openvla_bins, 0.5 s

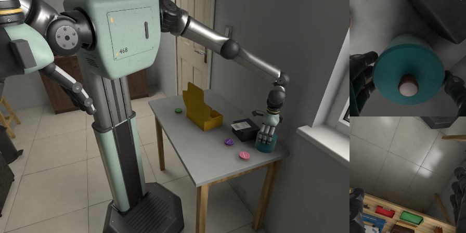R -218 6 348, 3 85 53, 64 -42 64, 126, tips 0 -75 145, 23 74 147, 0 74 147, -23 74 147. L 494 102 1138, 3 85 52, 56 -45 70, 98, tips 0 59 145, 23 -51 146, 0 -56 147, -23 -51 146. Base. Camera 788, -3 -85 -53

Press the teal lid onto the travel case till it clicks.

128 128 128 128 128 128 255 128 128 128 128 128 128 128 128 128 128 128 128 128 122 124 128 128 128 249 128 136 128 128 116 128 128 118 128 128 116 128 128 128 128
